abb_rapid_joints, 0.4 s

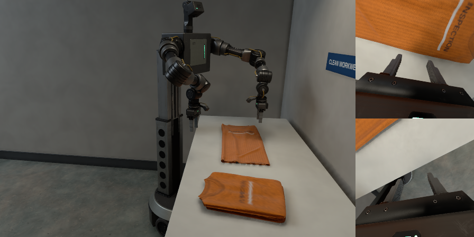R joints 69 48 -113 135 -71 -37 164, 280 -296 172, 0 0 -100, 17 -98 0, 65. L joints 79 10 -111 74 -66 -5 1, 544 117 161, 0 0 -100, -45 89 0, 65. Torso joints 945. Base. Camera 1033 -1557 684, -54 79 -30, 82 57 -1
T_ROB_R: MoveAbsJ [69.1,47.7,-113.0,135.1,-71.2,-37.0,164.0], vmax, fine, tool0;
T_ROB_R: g_MoveTo 64.7;
T_ROB_L: MoveAbsJ [78.7,10.4,-110.5,73.8,-65.5,-4.6,1.2], vmax, fine, tool0;
T_ROB_L: g_MoveTo 65.5;
Set_torso [945.2];
Set_base [0.0,0.0,0.0];

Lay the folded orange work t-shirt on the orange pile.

T_ROB_R: MoveAbsJ [63.9,34.2,-103.6,130.3,-82.2,-34.6,172.5], vmax, fine, tool0;
T_ROB_L: MoveAbsJ [78.2,9.0,-110.7,72.7,-65.3,-4.7,1.2], vmax, fine, tool0;
Set_base [0.1,0.0,0.0];
